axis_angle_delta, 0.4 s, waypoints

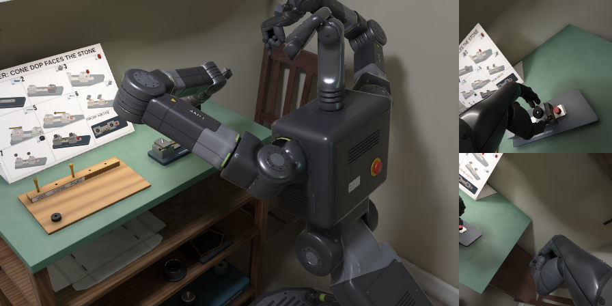R 431 -235 253, 0 -1 -100, 100 0 0, 0, tips 22 44 80, 18 48 125, 6 44 75, -10 40 66, -22 38 59. L 500 67 73, 0 -1 -100, -99 -12 1, 35, tips 14 -21 124, 24 -71 126, 6 -72 126, -9 -40 65, -21 -39 59. Camera -457 897 810, 57 -61 -55, -72 -69 2

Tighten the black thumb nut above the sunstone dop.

right position: 0.0 -0.1 0.1; rotation: 0.89 -0.44 0.15 0.4; thumb: 0.0 0.0 0.0; index: 0.0 0.1 0.0; middle: 0.0 -0.1 0.0; ring: 0.0 0.0 0.1; little: 0.0 0.0 0.0
left position: 0.1 0.0 0.1; rotation: 0.01 0.00 1.00 55.0; thumb: 0.0 0.0 0.0; index: 0.0 0.0 0.0; middle: 0.0 -0.1 0.0; ring: 0.0 0.0 0.1; little: 0.0 0.0 0.0
